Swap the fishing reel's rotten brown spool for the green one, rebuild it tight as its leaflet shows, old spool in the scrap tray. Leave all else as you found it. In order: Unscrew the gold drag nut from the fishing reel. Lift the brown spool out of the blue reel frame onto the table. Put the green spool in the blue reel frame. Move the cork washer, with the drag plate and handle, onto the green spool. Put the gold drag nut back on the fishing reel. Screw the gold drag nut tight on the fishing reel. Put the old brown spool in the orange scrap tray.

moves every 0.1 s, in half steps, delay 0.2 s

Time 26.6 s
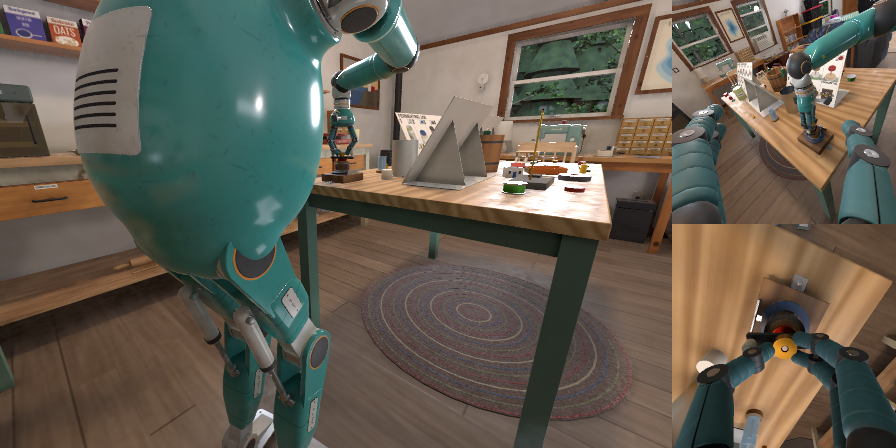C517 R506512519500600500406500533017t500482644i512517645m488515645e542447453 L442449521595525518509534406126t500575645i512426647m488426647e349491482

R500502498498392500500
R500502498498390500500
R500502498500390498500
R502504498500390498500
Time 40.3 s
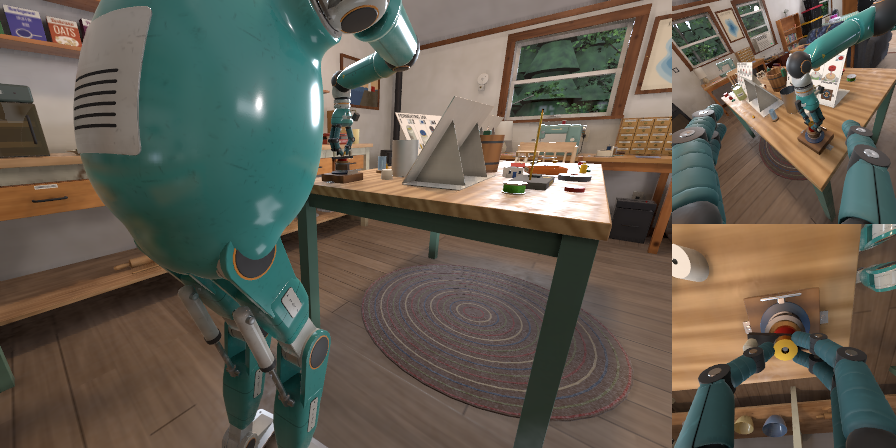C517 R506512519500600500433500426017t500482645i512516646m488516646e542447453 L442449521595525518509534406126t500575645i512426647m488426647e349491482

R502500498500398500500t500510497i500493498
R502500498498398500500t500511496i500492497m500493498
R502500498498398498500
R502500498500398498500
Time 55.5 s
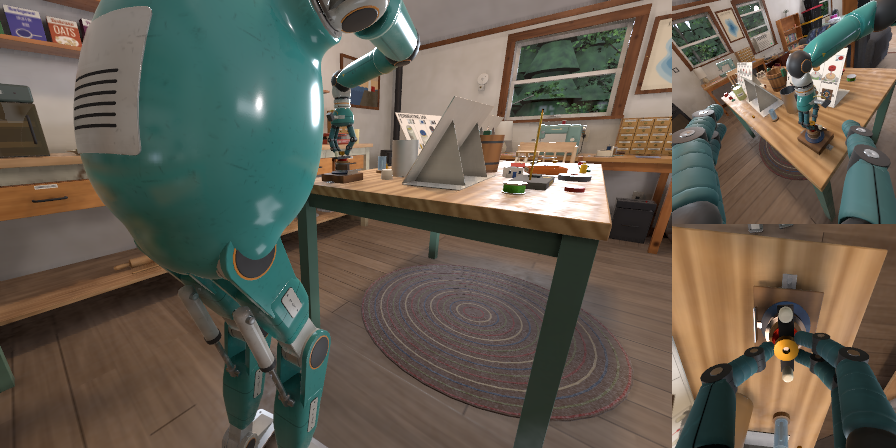C517 R506511518501600500418501557018t500483645i512519647m488518646e542443453 L442449521595525518509534406126t500575645i512426647m488426647e349491482

R500500500500494500500t500509497i500492498
R500500500500456500500
R500500502500414500500
R500500502500398500500
R500500502498394500500t500510496m500493498
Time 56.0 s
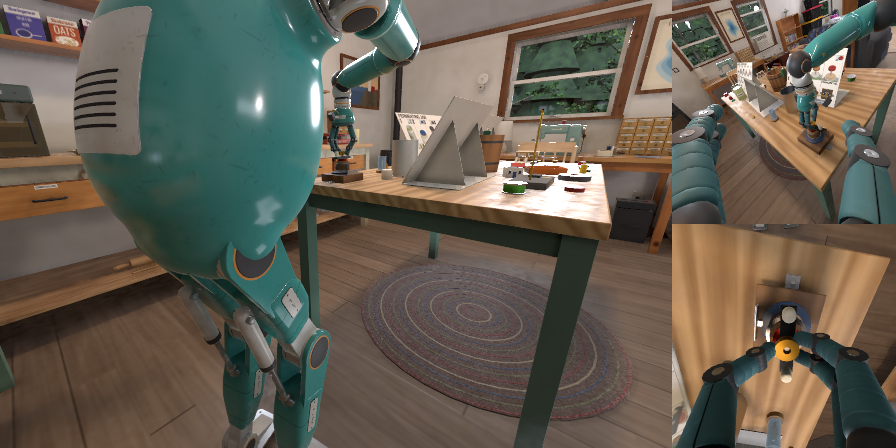C517 R506511518500600500410500544017t500484645i512519647m488518646e542444453 L442449521595525518509534406126t500575645i512426647m488426647e349491482

R500500500498394500500t500512496i500492497m500492498
R498500500500394500500t500513495i500491497m500491497
R498500500500394500500i500491497
R498498500500394498500
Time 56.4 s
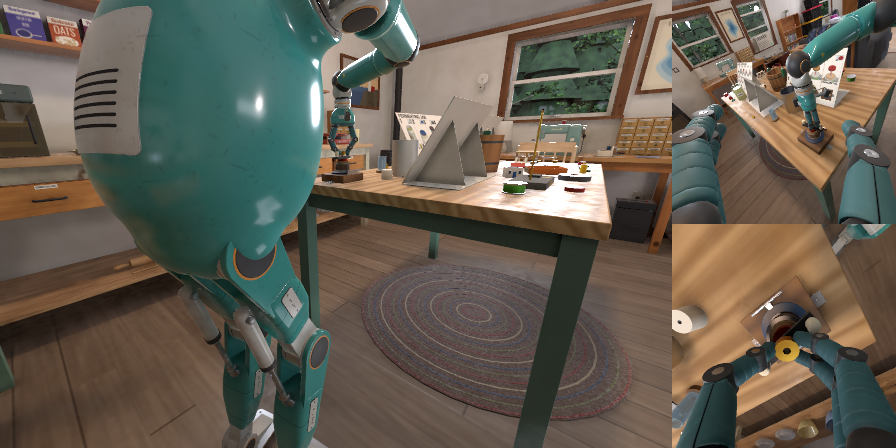C517 R507511519500600500406500467017t500484645i512518646m488518646e542444453 L442449521595525518509534406126t500575645i512426647m488426647e349491482

R498498498500394498500
R498500498498394500500
R500500498498394500500
R501500496500394500500
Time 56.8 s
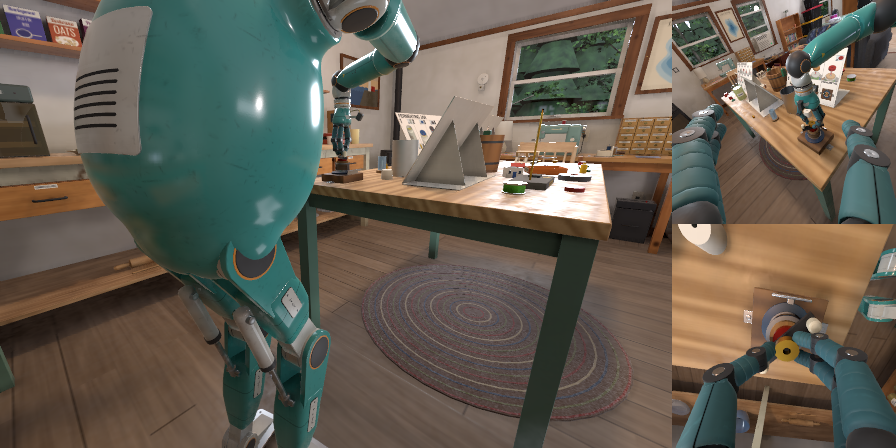C517 R506511519500600500468500405016t500484646i512517646m488517646e541444454 L442449521595525518509534406126t500575645i512426647m488426647e349491482

R501500496500394498500
R503500496498394498500
R503500496498394498500
R505500497500394500500
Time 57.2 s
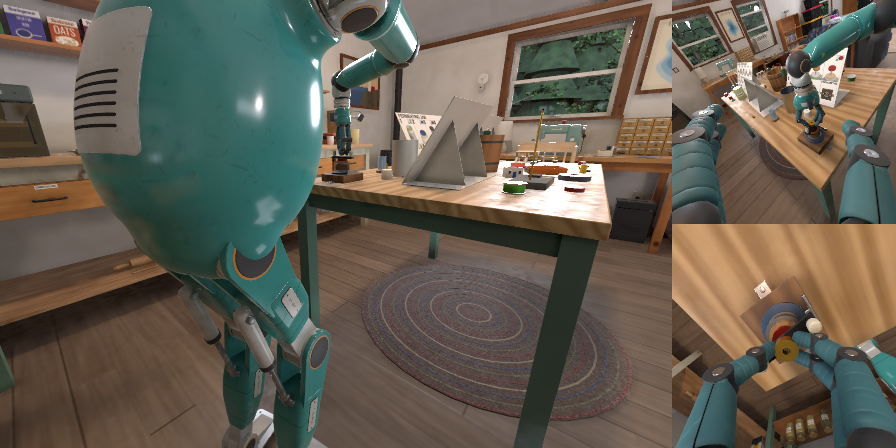C517 R506511519500600500538500407016t500484646i512517646m488517646e541445454 L442449521595525518509534406126t500575645i512426647m488426647e349491482

R505500497500394500500
R504500499498394498500
R506500499498396498500
R506500499500394498500
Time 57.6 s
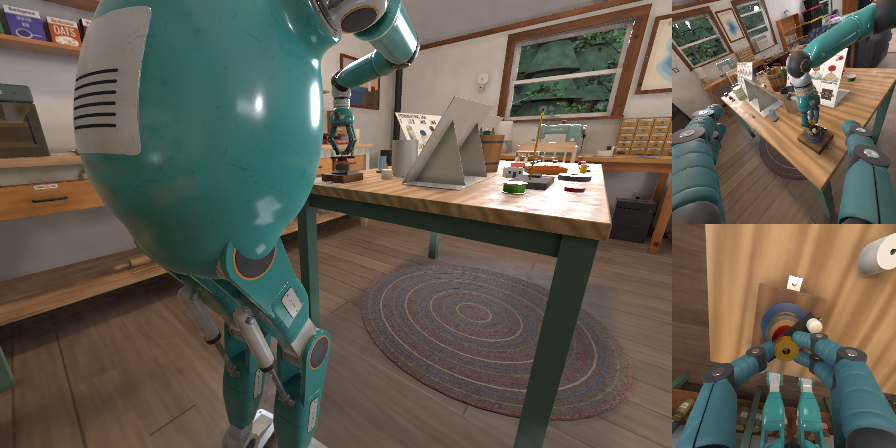C517 R505511519499600500593501464016t500484646i512517646m488517646e542445453 L442449521595525518509534406126t500575645i512426647m488426647e349491482

R506498499500394498500
R506498501500396498500
R506498501500394498500
R506500501500394498500
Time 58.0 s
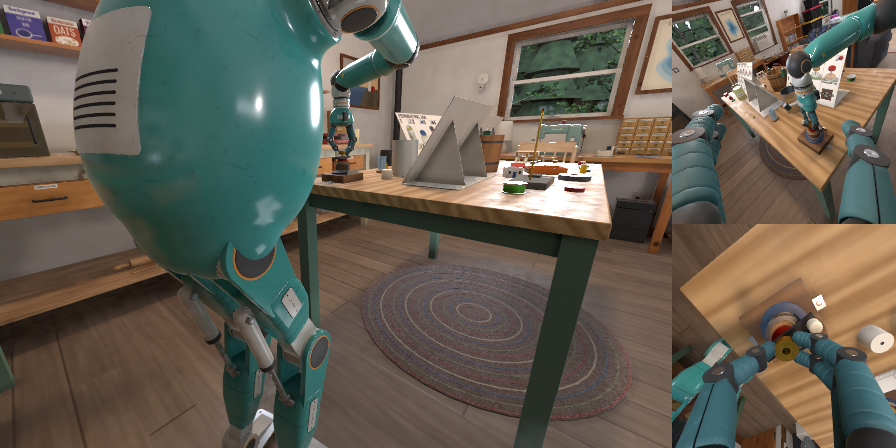C517 R505511518500600500590500543016t500484646i512517646m488517646e541445453 L442449521595525518509534406126t500575645i512426647m488426647e349491482

R506500503500394500500
R506498503500394500500
R504498503500396498500
R503498505500402498500t500510496i500494498m500494498
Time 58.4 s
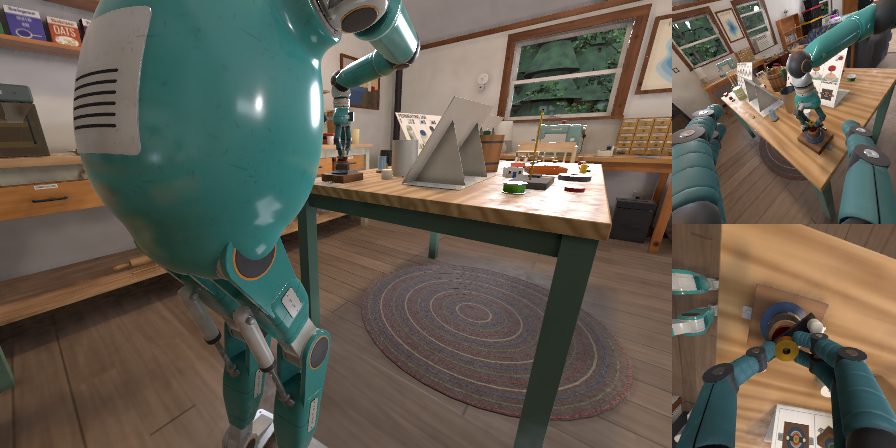C517 R506511518500600500531500595016t500484646i512517646m488517646e542445453 L442449521595525518509534406126t500575645i512426647m488426647e349491482

R501498504500438498500t500503499i500498500m500498500
Rt500499500i500501500m500501500
R501500504500504500500t500498500i500502500m500502500
R502500502500520500500t500497500i500504500m500504500
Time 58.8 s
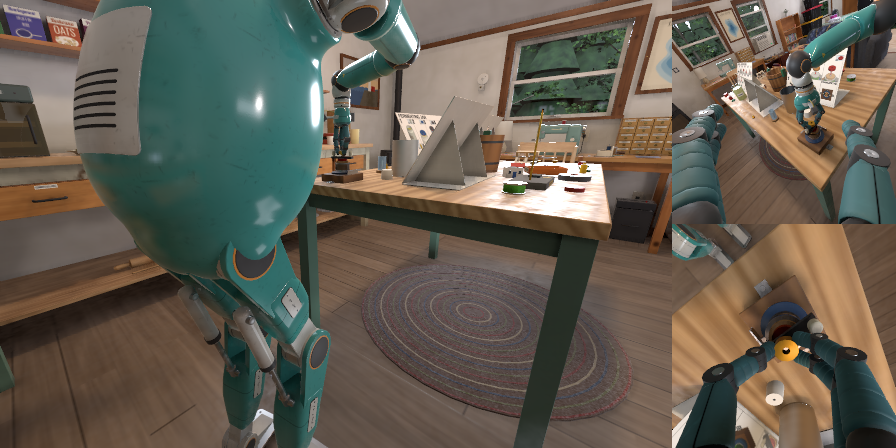C517 R506511518500600499467501594017t500483646i512517646m488517646e542445453 L442449521595525518509534406126t500575645i512426647m488426647e349491482

R502500500502552500500t500497500i500505500m500505500
R500500500502586500500t500494499i500506500
R500502500500600500500t500496499i500503500
R500502500500604500500i500501500m500502500
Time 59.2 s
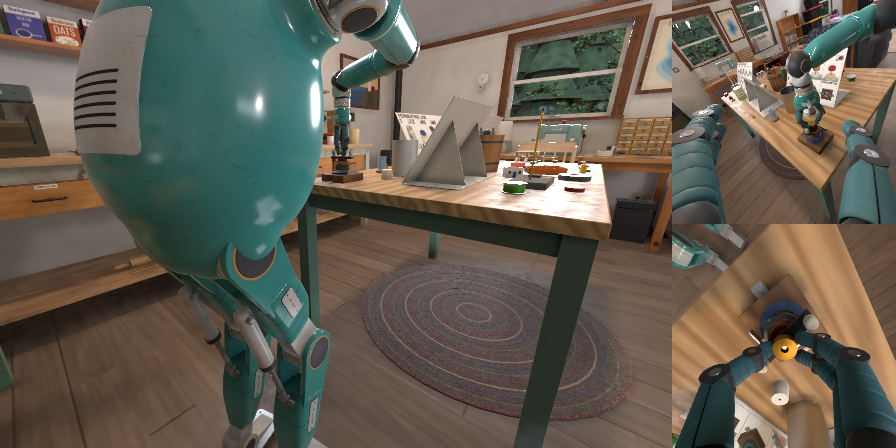C517 R506511519500600500485500599024t500479646i512521647m488520646e542445453 L442449521595525518509534406126t500575645i512426647m488426647e349491482

R500500500502604502500
R500500500502604502500
R500500500500602500500
R500502500500602500500
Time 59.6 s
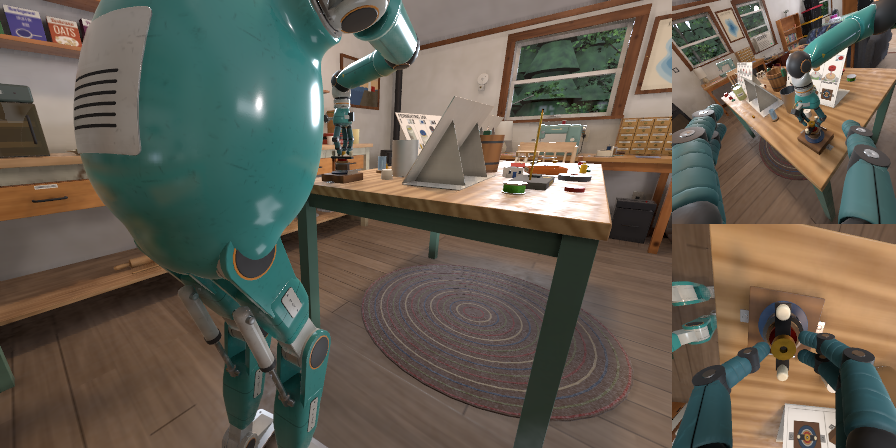C517 R506511519500600500559500581031t500475645i512524647m488523646e542445453 L442449521595525518509534406126t500575645i512426647m488426647e349491482

R500502500500604500500
R500502500500604500500
R498500500502602500500
R500500500502602500500
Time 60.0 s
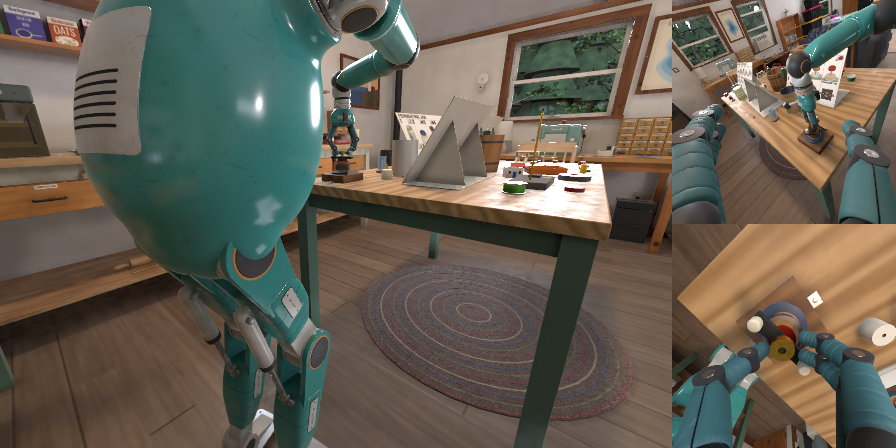C517 R506512519500600500599500515031t500475645i512524647m488523646e542445453 L442449521595525518509534406126t500575645i512426647m488426647e349491482

R500500500500604502500
R500502500500604502500
R500502500500604500500
R500502500500604500500
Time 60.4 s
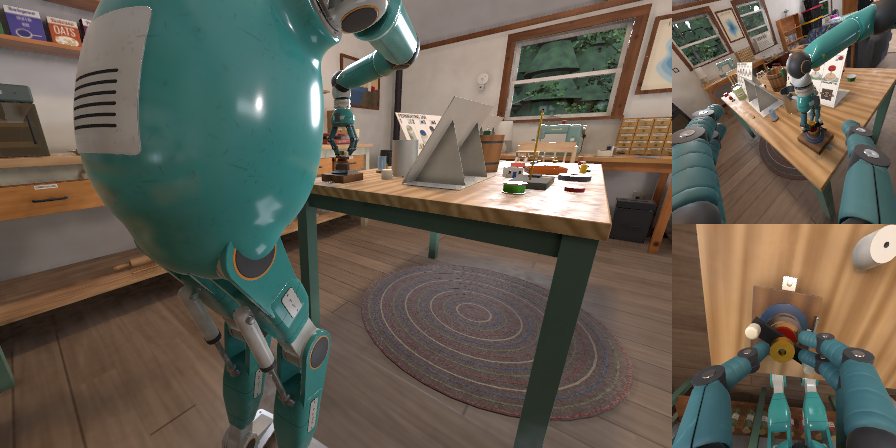C517 R506512519500600500580500441031t500475645i512524647m488523646e542446453 L442449521595525518509534406126t500575645i512426647m488426647e349491482

R500500500502602500500
R500500500502602500500
R500502500500604500500
R500502500500604502500
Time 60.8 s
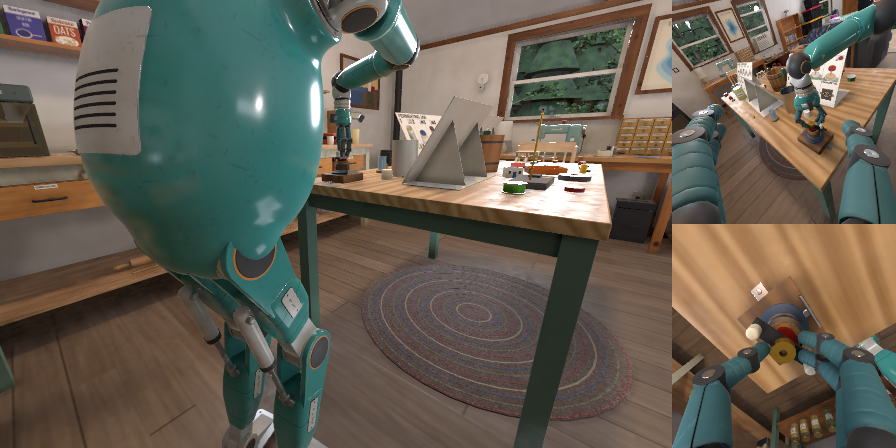C517 R506512519500600500515500401031t500475645i512524647m488523646e542446453 L442449521595525518509534406126t500575645i512426647m488426647e349491482

R500500500500604502500
R500500500500604500500t500503500i500496500m500497500
R500502500500604500500t500504500i500495500m500496500
R500502500500596500500i500495500
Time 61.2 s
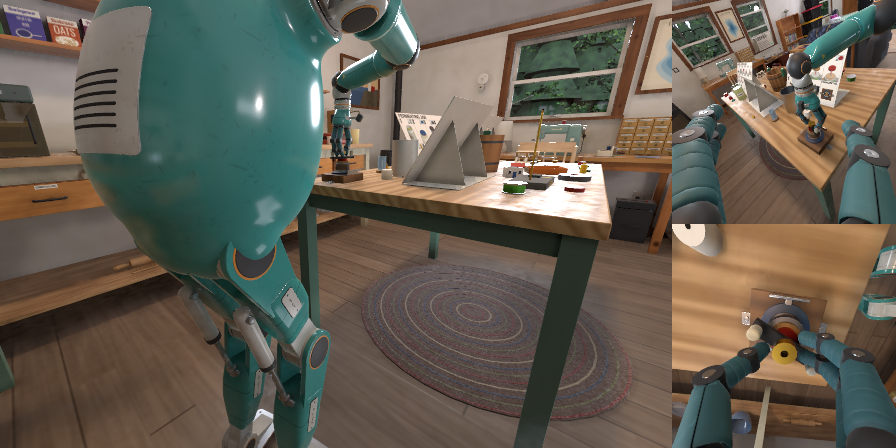C517 R506512519500600500432500426031t500475645i512524647m488523646e542446453 L442449521595525518509534406126t500575645i512426647m488426647e349491482

R500502500500560500500t500504500i500495500m500496500
Rt500504500i500495500m500496500
Rt500504500i500495500
Rt500499500i500498500m500496500
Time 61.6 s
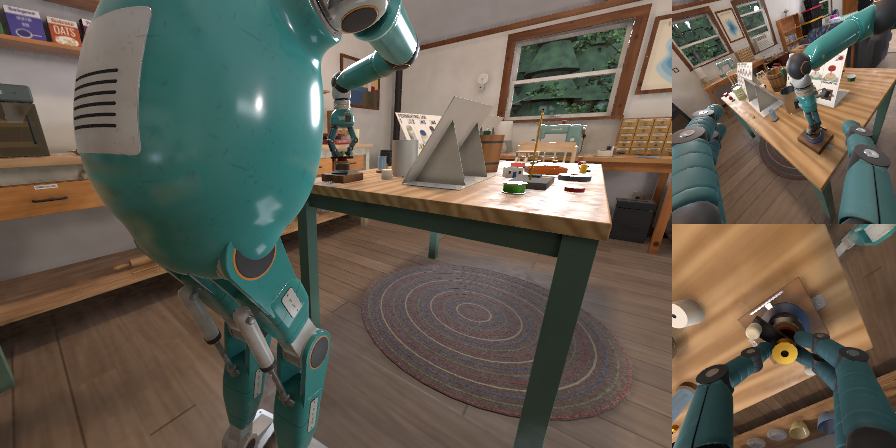C517 R506512518500600500404500473023t500479645i512519647m488520646e541446453 L442449521595525518509534406126t500575645i512426647m488426647e349491482

Ri500500499
Rt500503499i500497499m500499500
Rt500509497i500494498m500497499
Rt500514495i500490497m500494498
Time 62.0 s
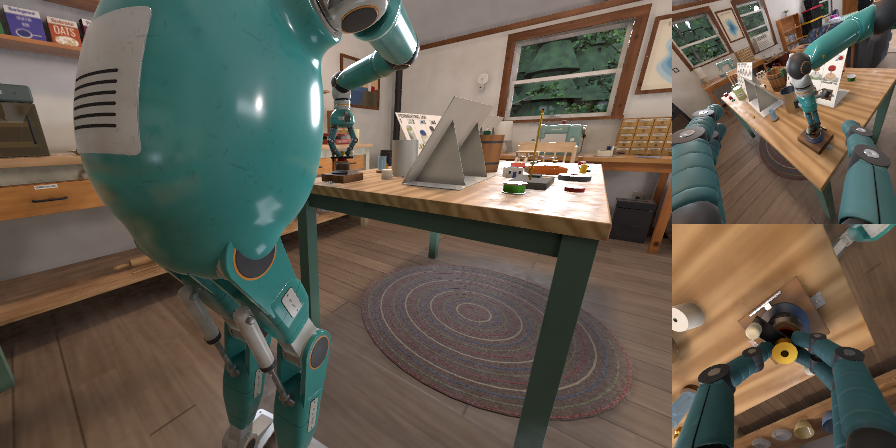C517 R506512518500600500403500474020t500480645i512516647m488517646e541446453 L442449521595525518509534406126t500575645i512426647m488426647e349491482

R502502500500492500500t500514495i500490497m500492497
R500500500500456500500
R500500500500416500500
R500500500500400498500t500511496m500492497
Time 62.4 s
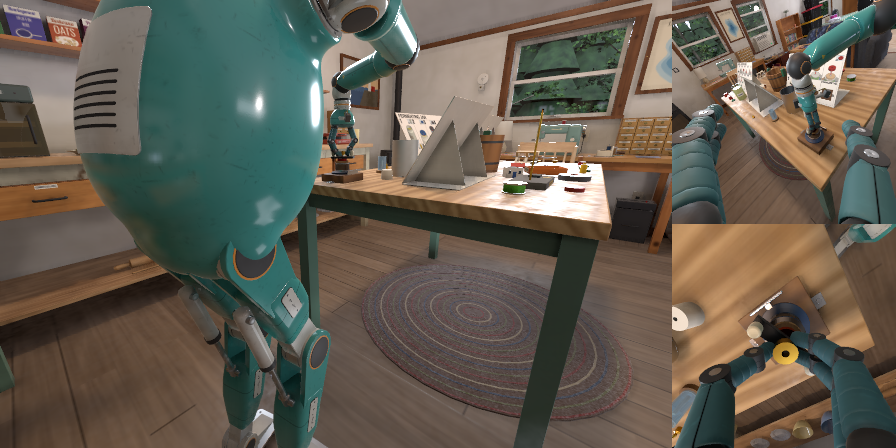C517 R506512519500600500404500472016t500483645i512515646m488517646e542446453 L442449521595525518509534406126t500575645i512426647m488426647e349491482

R500500500500396498500
R498500500500394500500
R498500500498394500500
R500500500498396500500
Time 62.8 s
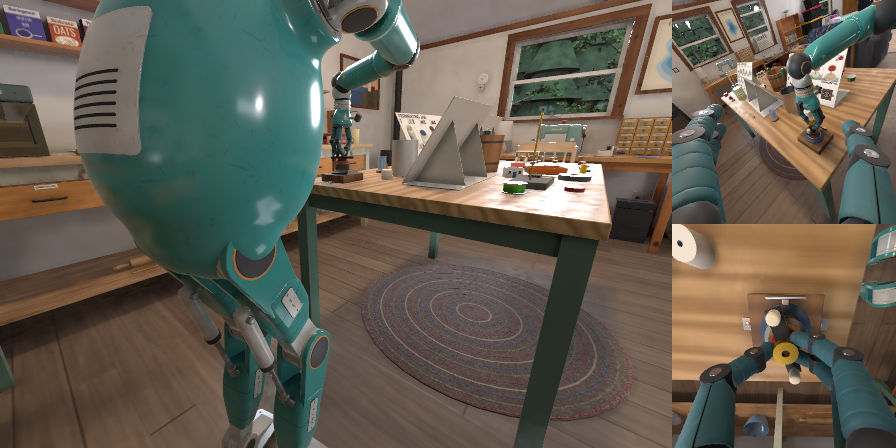C517 R506512519500600500445500416016t500483645i512515646m488517646e542446453 L442449521595525518509534406126t500575645i512426647m488426647e349491482

R500500500500396500500
R500500500500394500500
R500500500500396498500
R500500498500396498500
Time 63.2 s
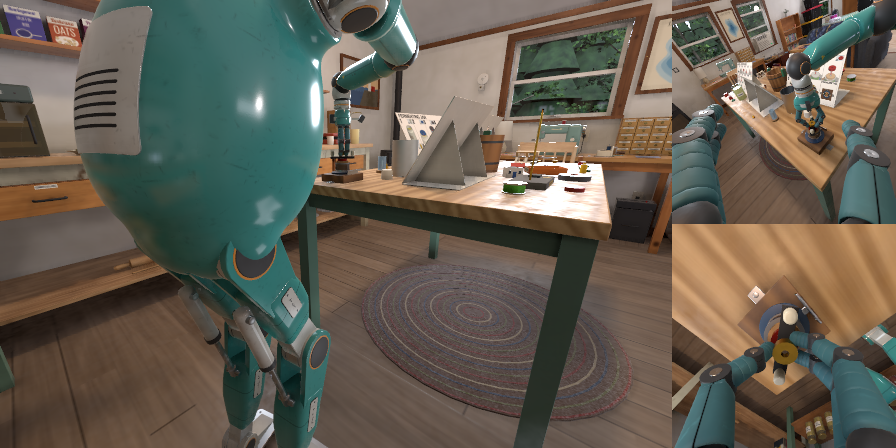C517 R506512519500600500522500402016t500482645i512514646m488516646e541446454 L442449521595525518509534406126t500575645i512426647m488426647e349491482

R500498498500396500500
R502500498500396500500
R502500498500396500500
R502500498498396498500
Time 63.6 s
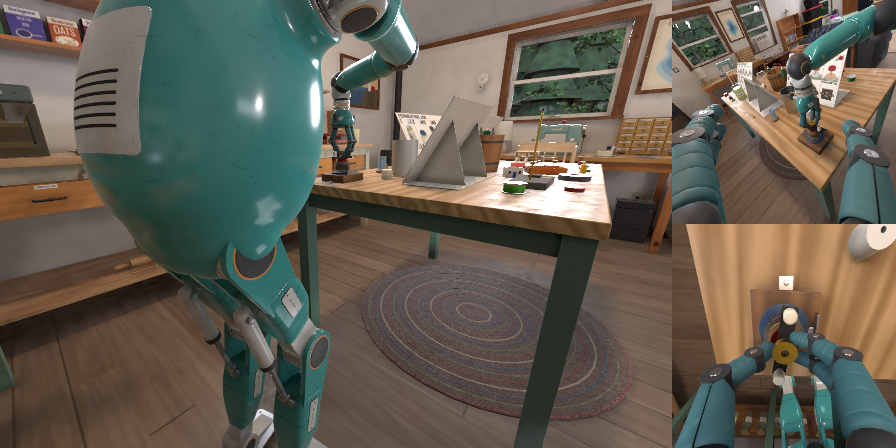C517 R506512519500600500585500448016t500482645i512514646m488516645e541446454 L442449521595525518509534406126t500575645i512426647m488426647e349491482

R502500498498396498500
R502500500500396500500
R504500501500396500500
R504498501500394500500
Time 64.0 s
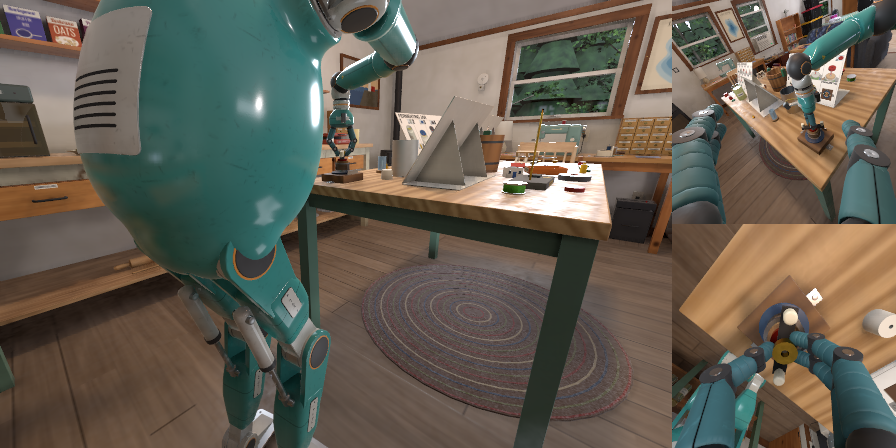C517 R506512519500600500594500534016t500482645i512514646m488516645e541446454 L442449521595525518509534406126t500575645i512426647m488426647e349491482

R504498501500394498500
R504500501500396498500
R504500501498396498500
R504500503498396500500
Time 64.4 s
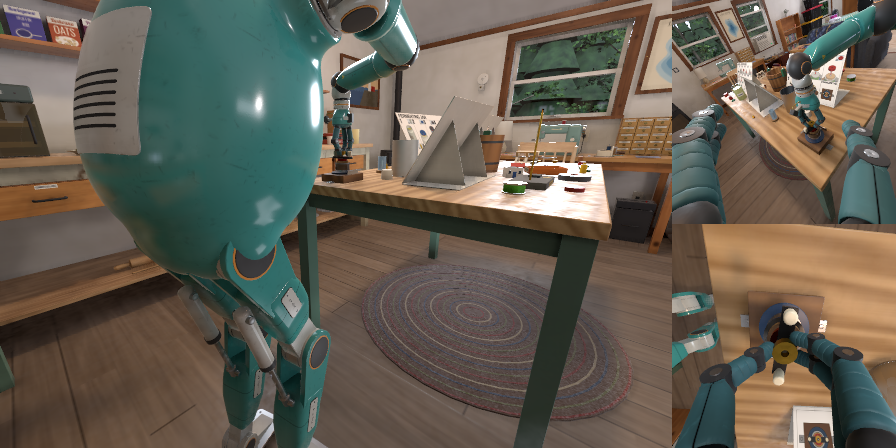C517 R506512518500600500549500587016t500482645i512514646m488516645e542446453 L442449521595525518509534406126t500575645i512426647m488426647e349491482

R504498503500404500500t500509497i500493498m500495499
R504498503500442500500t500503499i500498499m500498499
Rt500499500i500501500m500501500
R502500502500504500500t500498500i500502500m500502500
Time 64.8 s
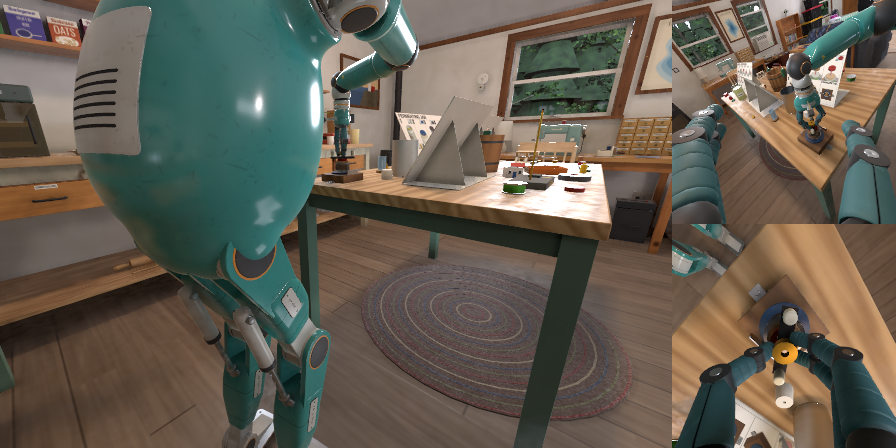C517 R506512518500600500474500597016t500482645i512514646m488516646e541446453 L442449521595525518509534406126t500575645i512426647m488426647e349491482

R502500502502518500500t500497500i500503500m500504500
R502500500502554500500t500496500i500504500m500505500
R500500500500590500500t500495500i500508500
R498500500500604500500t500497500i500506500m500503501
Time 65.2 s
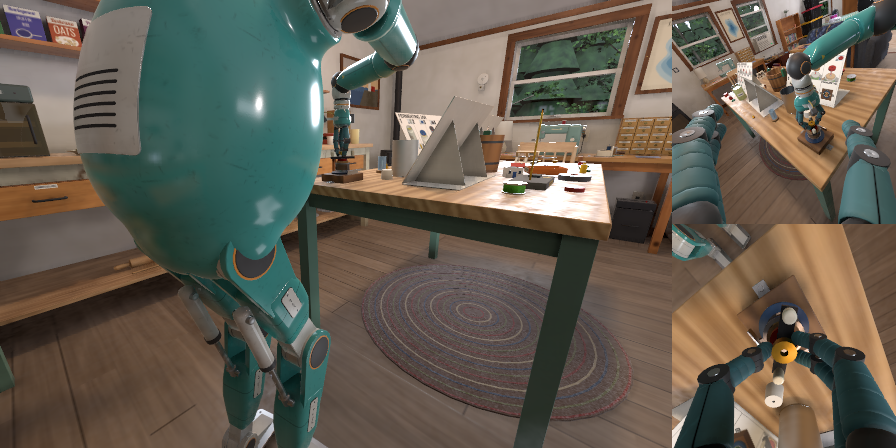C517 R506512519500600500472500596021t500479646i512517647m488518646e542446453 L442449521595525518509534406126t500575645i512426647m488426647e349491482

R498500500500606500500
R500500500502606500500
R500500500502606500500m500501500
R502500500500608502500
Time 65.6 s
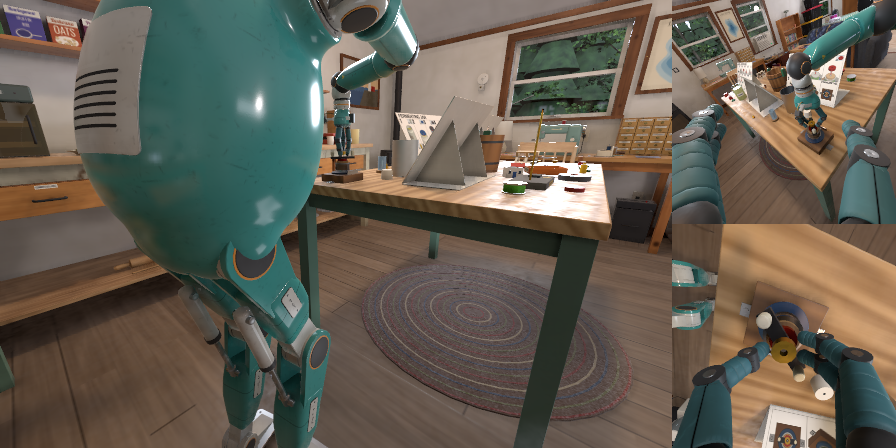C517 R506512519500600500544500590031t500475646i512523647m488523646e541446454 L442449521595525518509534406126t500575645i512426647m488426647e349491482

R500500500500608502500
R498500500500606500500
R500500500502606500500
R500500500502608500500
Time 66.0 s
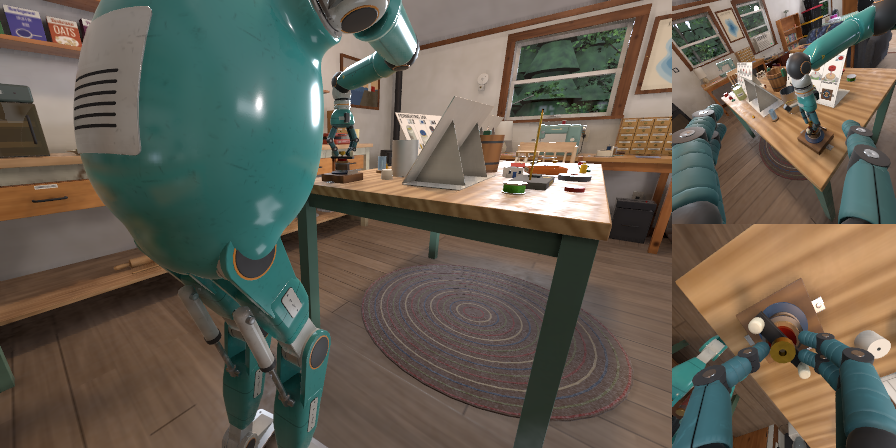C517 R506512519500600500596500529031t500475646i512524647m488524646e541446453 L442449521595525518509534406126t500575645i512426647m488426647e349491482

R500500500500608500500
R500500500500606502500
R500500500502606502500
R500502500500608500500
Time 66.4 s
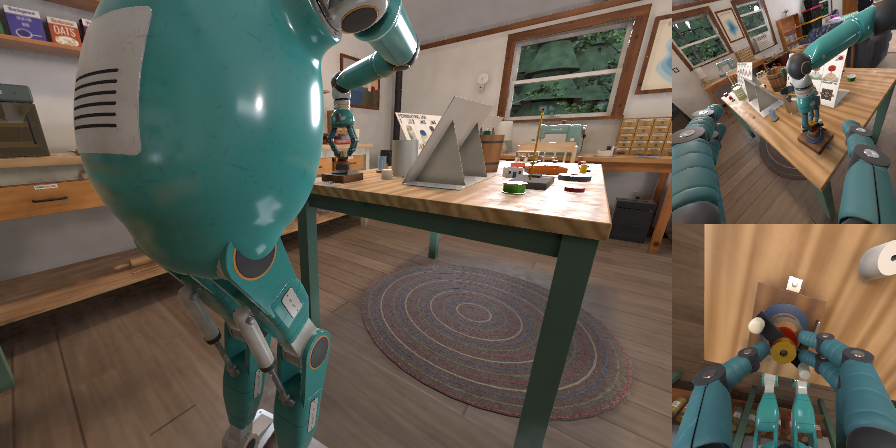C517 R506512519500600500586500450031t500475646i512524647m488524646e541446454 L442449521595525518509534406126t500575645i512426647m488426647e349491482

R500500500500608500500
R500500500500608500500
R500500500500608500500
R500500500500608500500
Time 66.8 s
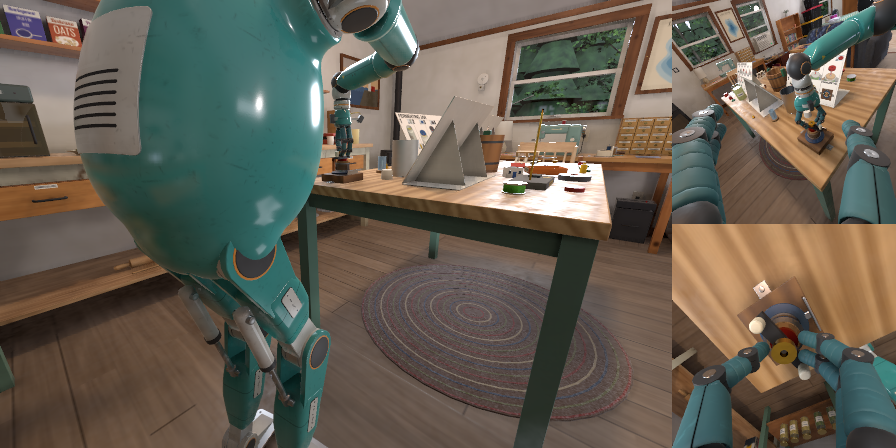C517 R506512519500600500522500403031t500475646i512524647m488524646e541446453 L442449521595525518509534406126t500575645i512426647m488426647e349491482

R500500500502606500500
R500500500502606500500
R500500500500608502500t500504500i500495500m500496500e500494500
R500500500500608502500t500505500m500495500
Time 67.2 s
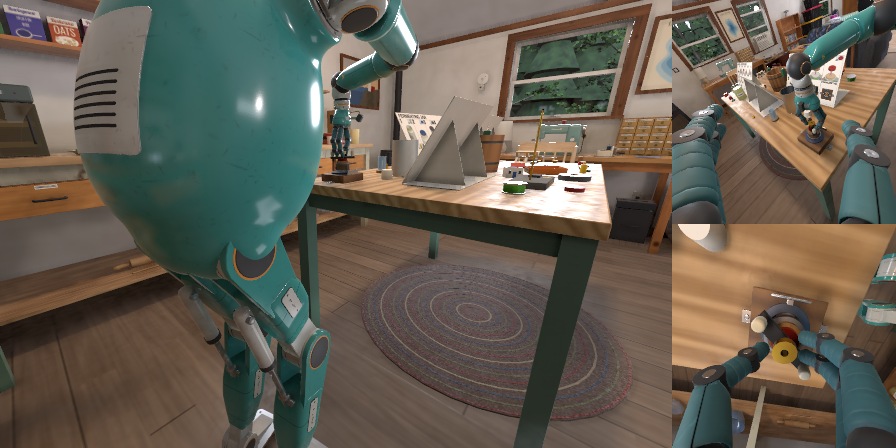C517 R506512519500600500444500417031t500475646i512524647m488524646e541446453 L442449521595525518509534406126t500575645i512426647m488426647e349491482

R500500500500600500500t500505500i500495500
R500500500500562500500t500505500i500494500m500495500
R500500500500522500500t500505500i500495500m500495500
Rt500505500i500495500m500495500
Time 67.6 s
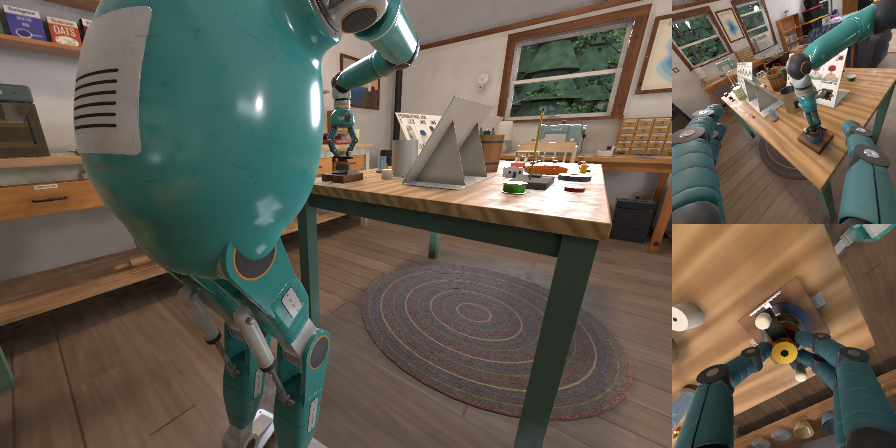C517 R506512519500600500402500482023t500479646i512520647m488520646e541445454 L442449521595525518509534406126t500575645i512426647m488426647e349491482

Rt500501500i500499500m500499500
R500500500500498500500t500506498i500495498m500497499
Rt500511495i500492496m500493497
Rt500514494i500489496m500490496
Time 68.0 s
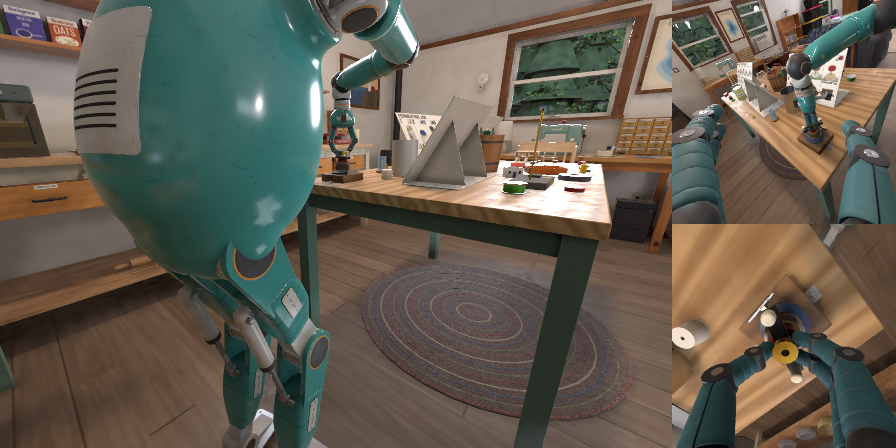C517 R506512519500600500400500492018t500482646i512517647m488517647e541445454 L442449521595525518509534406126t500575645i512426647m488426647e349491482

hold
Rt500513495
hold
R496498499500478500500
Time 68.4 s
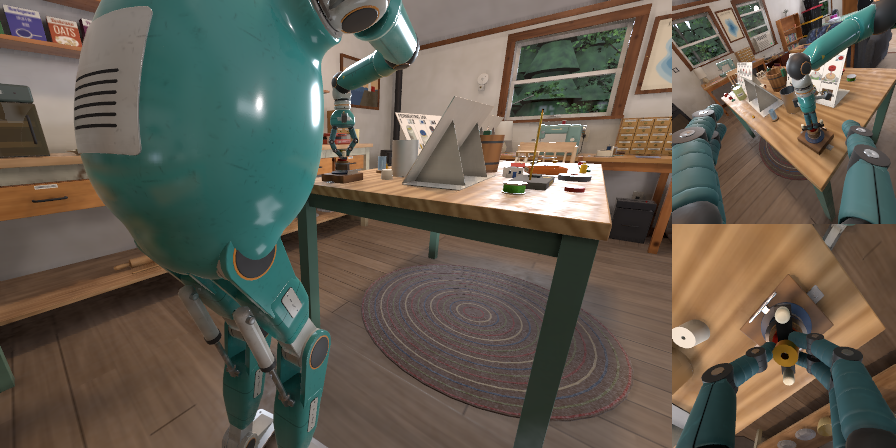C517 R507513519500600499400500492012t500484645i512513646m488514645e541445454 L442449521595525518509534406126t500575645i512426647m488426647e349491482

R496498499500436500500
R496500499500404500500m500494498
R496500499500392500500
R496500499500388500500
